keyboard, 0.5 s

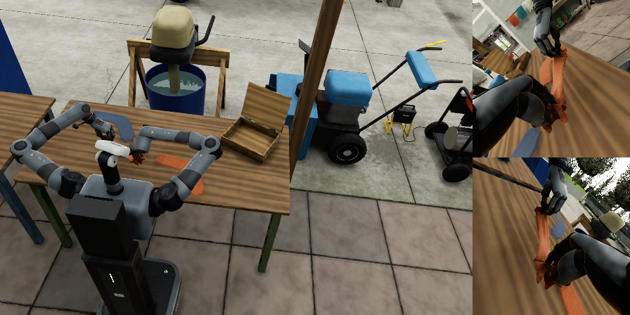R -427 1381 1275, -2 100 3, -48 -3 88, 0, tips 18 44 121, 25 60 124, 6 60 124, -13 54 121. L -618 1382 1397, 3 100 -1, -100 3 8, 0, tips 17 -47 120, 25 -61 125, 6 -60 124, -13 -54 121. Base. Camera 1524, 5 72 69, 100 -7 0

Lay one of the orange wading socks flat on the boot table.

R> d91 r4 s8 e3 L> d100 r2 w2 e3 B 0 0 -0.1
